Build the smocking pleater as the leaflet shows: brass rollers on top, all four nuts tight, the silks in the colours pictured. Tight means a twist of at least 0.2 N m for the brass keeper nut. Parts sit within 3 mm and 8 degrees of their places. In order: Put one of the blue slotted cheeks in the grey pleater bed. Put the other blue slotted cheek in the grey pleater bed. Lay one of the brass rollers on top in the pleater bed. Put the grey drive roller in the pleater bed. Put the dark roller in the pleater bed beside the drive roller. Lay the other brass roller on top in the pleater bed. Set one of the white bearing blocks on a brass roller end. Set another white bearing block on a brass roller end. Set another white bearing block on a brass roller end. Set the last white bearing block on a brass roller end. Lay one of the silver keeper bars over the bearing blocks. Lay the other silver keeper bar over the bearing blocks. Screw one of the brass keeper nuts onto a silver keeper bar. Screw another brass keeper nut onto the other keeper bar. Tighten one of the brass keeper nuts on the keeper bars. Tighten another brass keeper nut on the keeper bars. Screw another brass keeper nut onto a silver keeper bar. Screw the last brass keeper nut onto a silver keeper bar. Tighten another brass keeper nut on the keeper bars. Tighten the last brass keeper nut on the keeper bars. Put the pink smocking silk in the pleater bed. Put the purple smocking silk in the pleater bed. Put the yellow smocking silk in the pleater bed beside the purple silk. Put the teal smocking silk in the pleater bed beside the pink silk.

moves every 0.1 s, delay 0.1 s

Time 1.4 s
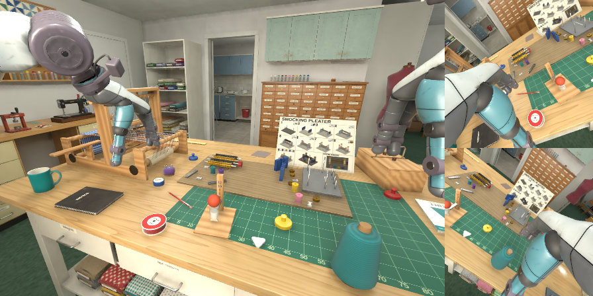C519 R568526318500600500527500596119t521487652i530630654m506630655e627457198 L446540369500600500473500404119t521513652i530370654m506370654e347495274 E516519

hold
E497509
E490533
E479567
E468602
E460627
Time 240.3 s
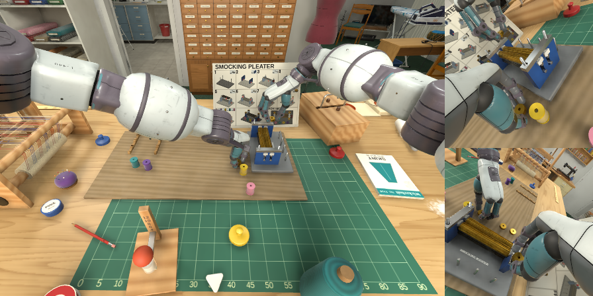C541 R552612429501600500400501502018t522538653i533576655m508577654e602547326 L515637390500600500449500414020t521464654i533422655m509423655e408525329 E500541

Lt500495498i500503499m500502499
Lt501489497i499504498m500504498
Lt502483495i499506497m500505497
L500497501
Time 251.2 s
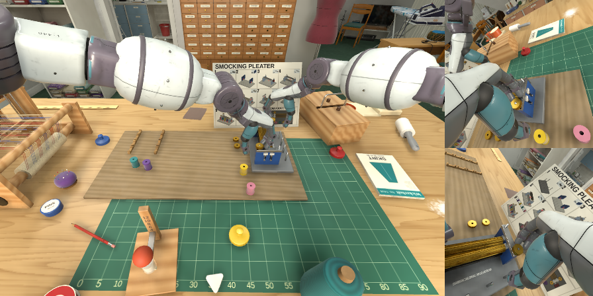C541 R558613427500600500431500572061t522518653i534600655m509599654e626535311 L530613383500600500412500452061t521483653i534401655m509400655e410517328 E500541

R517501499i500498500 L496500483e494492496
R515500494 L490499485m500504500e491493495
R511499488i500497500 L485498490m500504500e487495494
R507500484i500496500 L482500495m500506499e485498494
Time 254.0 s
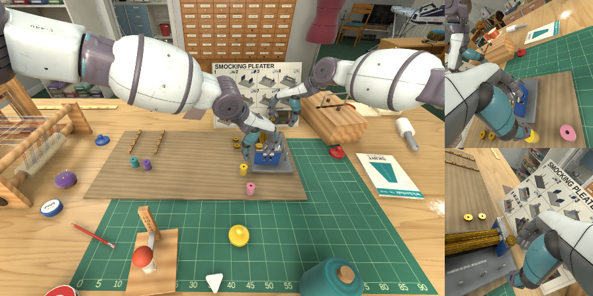C541 R564614428500600500431500573062t522518653i534602655m509599654e628537310 L529614376500600500412500452062t521483653i533402655m510398655e408513327 E500541

R501500483i500495500 L482500503m498506499
R495500483 L482500509
R490501485i501500500 L484501516m497505500
R488501488 L486502520m498500501
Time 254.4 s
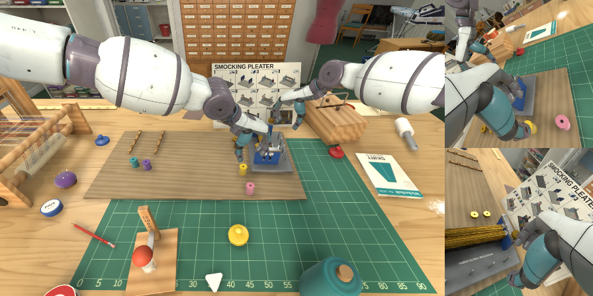C541 R565613422500600500431500573059t522518653i533595655m509599654e632536306 L523613376500600500412500453059t521483653i533402655m510405653e402514326 E500541

R487502490i501502500 L490503519m499497501e498504500
R487501490i500502500 L493502518m500496501
R484501489i500502500 L496499516m501496500
R481502492m502506502e495497505 L497500517i500494501
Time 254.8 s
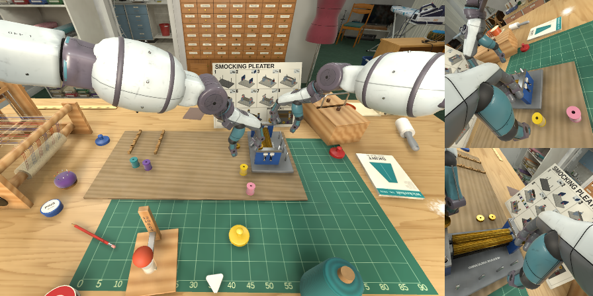C541 R561613418500600501432500573057t522518653i534597655m508594653e634534303 L519614382500600500412500453056t521483654i534407654m508404654e401516325 E500541

R480503500m502507502e491496508 L502500518i500492501
R482504508m502508502e488498511 L508501518i500491501
R487504513m501508502e486502513 L515502513i500491500
R494503516m500508502e486505513 L519502506i501490500
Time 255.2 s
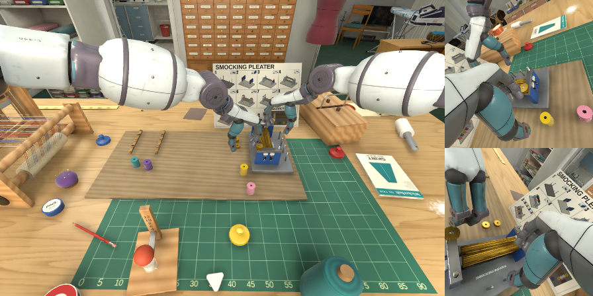C541 R555613417500600501431499572058t522518653i534598655m510595654e633532306 L520613389500600500412500452058t521483654i533406655m509402654e403519327 E500541

R500499517e488503510 L519500498
R504499515m499501500e490504508 L516499492
R508500513e493505506 L512499487i500503500
R510500513m499497499e495505504 L509499486i500505500
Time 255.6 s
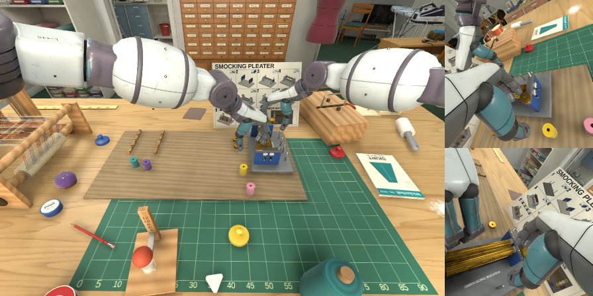C541 R553614422500600500431500572062t522518653i534598655m510603656e627534310 L526614389500600499412500452063t521483654i534396655m509402654e408519328 E500541

R512501513m499496499e497504502 L508501485
R513500512 L509500485
R515500509 L506500484i500501500
R516500505m500499500 L502500482m500502500
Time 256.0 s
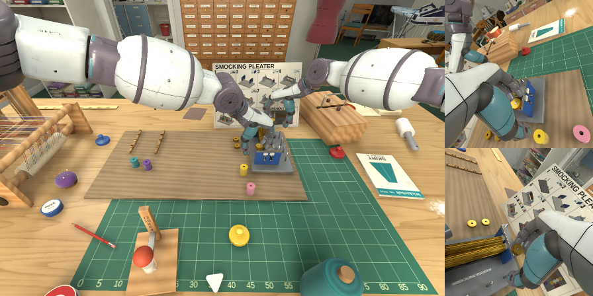C541 R558614427500600500431500572061t522518653i534599655m509599655e626536311 L530613383500600500412500452062t521483653i534401655m509400654e410515328 E500541

R517500499 L495500484e495490496
R515500494i499497500 L490500486m500504500e491492495
R512499489 L485499491m500505500e486496494
R507499485i500495500 L483500496m499506499e485498494
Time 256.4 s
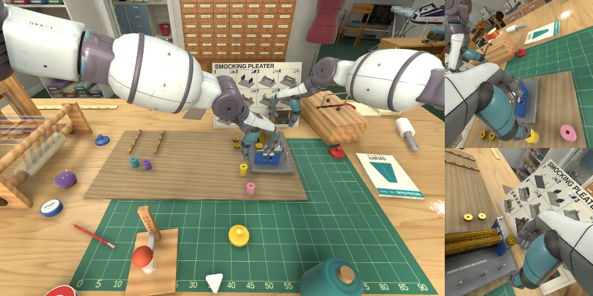C541 R564614428500600500431500573062t522518653i533601655m509599655e628537310 L529613376500600500412500452062t521483653i534401655m510398655e409512327 E500541

R501499483i501496500 L482500503
R496501483 L482501509m498506499
R490502485 L484501515
R488502488i501502500 L487503518
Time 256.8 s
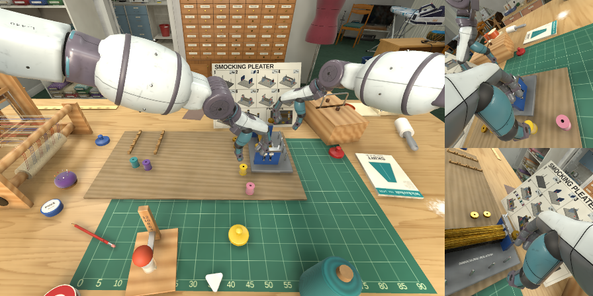C541 R565613422500600500431500573059t522518653i533595655m509599655e633536306 L523613376500600500412501453059t521483653i534401655m510406654e403512325 E500541

R487502490i500503500 L491503518m499497501
R487501489e501493499 L493501517m500496501
R484501490m502503501e499494500 L495499517
R481502493i500501500m502506501e496496503 L497500519i499495500m501498500
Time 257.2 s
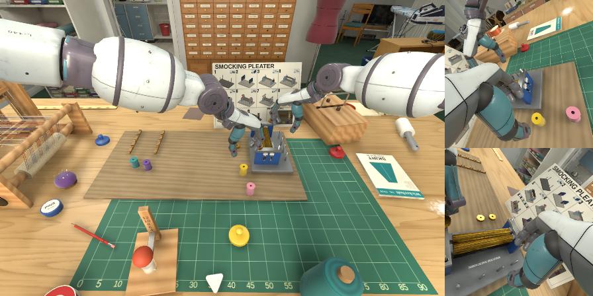C541 R561614417500600501432500573057t522518653i534597655m507594654e634534303 L519613382500600500412500453057t521483653i534406654m508404654e401516325 E500541

R480503501m502507501e491499508 L503501519i499493501
R482503507m502508501e488499511 L509502517i500492501
R487503513m501509502e486502513 L515501512i500491501
R494503516m500509502e486504513 L519501505i501492500
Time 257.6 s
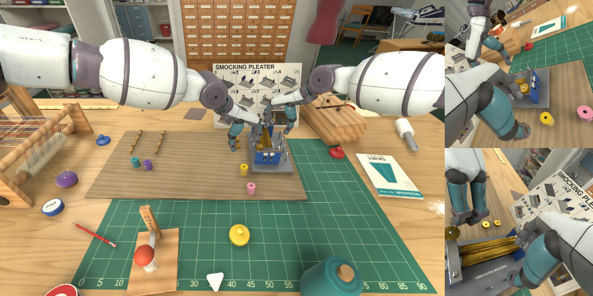C541 R555613416500600500431500572058t522518653i534598655m510595653e633533306 L520613389500600500412500452058t521483654i533405655m509402655e404519327 E500541

R500500517e488504510 L518500498
R504498515m499502501e490505509 L516498492
R508499514m499499500e493505506 L512500487i500502500
R509501512m499496499e496505503 L509501486i500504500
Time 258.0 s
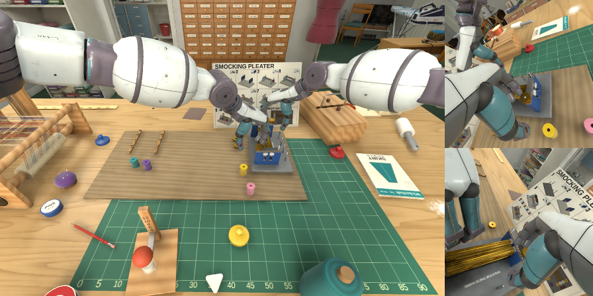C541 R553614422500600500431500572062t522518653i534598655m510604656e628534310 L526613389500600500412500452062t521483654i534398655m509402655e408518328 E500541

R507500508m499495499e498502502 L505500492
R503500503 L502499497
hold
hold
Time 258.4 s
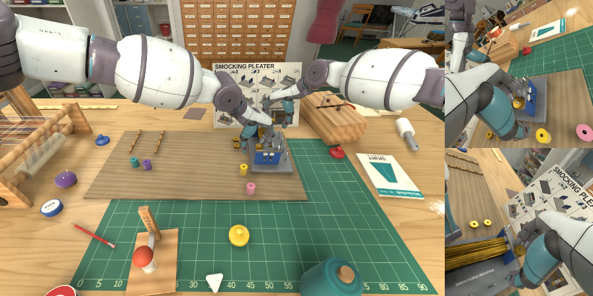C541 R556614426500600500431500572060t522518653i534598655m509599655e626535311 L529613385500600500412500452060t521483653i534401655m509402655e410516328 E500541

hold
R505500505 L503501494
R511499510 L506501488e505493500
R515499510 L506501484e504490499
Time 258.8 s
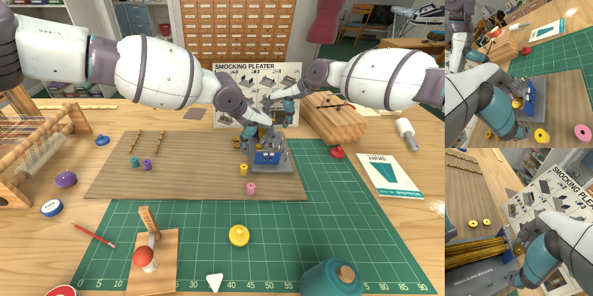C541 R557613427500600500431500572061t522518653i534599655m509599655e627535311 L529613384500600500412500452061t521483653i534401655m509401655e410516328 E500541

R516500505 L503501482e501490498
R517501499i500498500 L496501482e493493496
R515499494i500497500 L490499485m500504499e491492495
R512498489i500495500 L485499491e486496494
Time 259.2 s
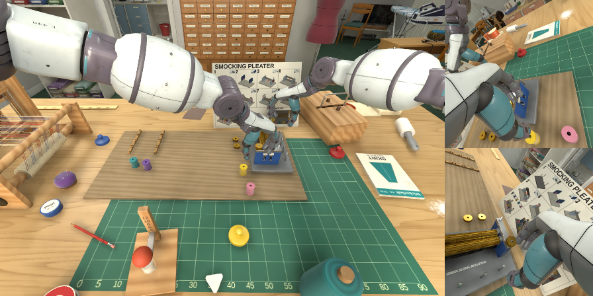C541 R563614429500600500431500572061t522518653i534600655m509599655e626537310 L529614377500600500412500452062t521483653i534401655m510399655e410512327 E500541

R507500485 L483501496m499506499e486500495
R501500484 L482500503e485502495
R496502484i500499499 L482501509e487504496
R490501486i500501500 L485500516m498503500e491506498
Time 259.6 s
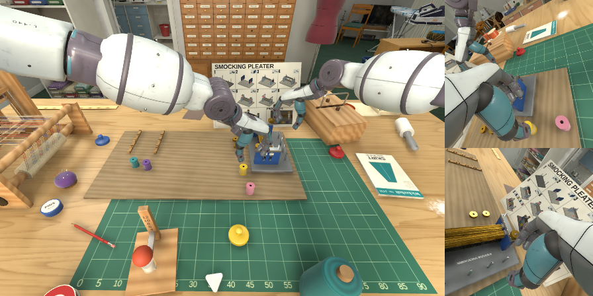C541 R566613423500600500431500573059t522518653i533595655m509599655e632536307 L524613376500600500412500453060t521483653i534401655m510404654e405511326 E500541

R488501488i500502500 L488502519e494506499
R487502489 L491504517m499498501e497508501
R487499490i500503500 L493501517m500495501e496507500
R485502490i500501500m502502500 L495500517e500508502
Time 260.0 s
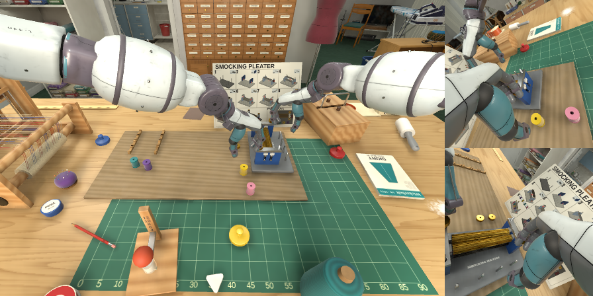C541 R562613418500600500432500573058t522518653i533597655m508595654e634534304 L520614381500600500412500452057t521483653i534405654m508405654e402513324 E500541

R483502493m502505501 L498500519e503508503
R482503501m502506501 L503501519i500493500e509506505
R483503507 L509502517i500492500
R487503513m501508502 L515501512i500491501
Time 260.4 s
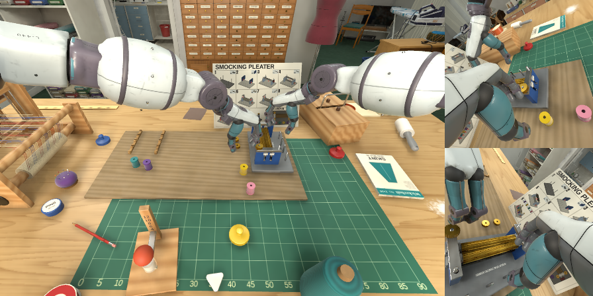C541 R557613416500600501431500573058t522518653i533598655m509594653e634533305 L519613388500600500412500452057t521483654i533407654m509402654e403517326 E500541

R493502517m500509502 L519501505i501491501
R499500519m499506501 L519500498
R505499518 L517500492
R508500514m499498500e492502506 L512499488i500503500e509491502
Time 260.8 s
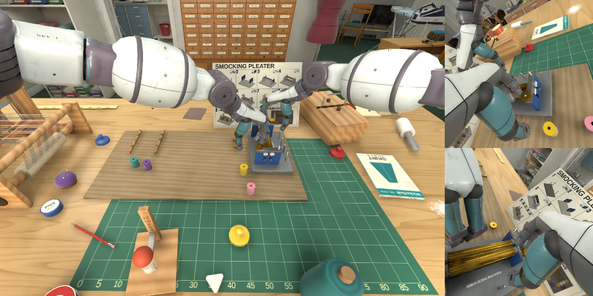C541 R553613421500600500431500572062t522518653i533598655m510603655e629534309 L525614389500600499412500452062t521483654i534398655m509402654e408518328 E500541

R510499513m499496500 L509499486i500504500e507489500
R512499512m499496499 L508499485i500504500e507489500
R513500512m500497499 L508501484
R515501509 L506500484
